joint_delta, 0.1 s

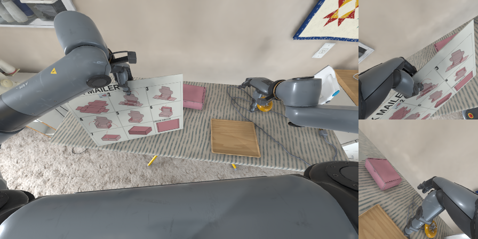R joints 44 117 -80 139 13 -25 90, 471 -332 1147, 15 0 -99, 99 9 15, 96, tips 17 -13 122, 29 106 123, 6 107 125, -18 107 121. L joints 41 63 -32 139 61 -101 70, 465 152 1236, -21 0 -98, -98 -2 21, 0, tips 18 -40 122, 24 -54 122, 6 -52 124, -13 -50 120. Torso joints 852. Base. Head -5 59. Camera 118 -5 1590, 51 -4 -86, -8 -100 0

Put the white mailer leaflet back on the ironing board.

R500501499500498502502500t500500500i500500500m500499500r500500500 L544446444512485491498500t503474488i499514493m500510494r500501499 B500500500 E500499
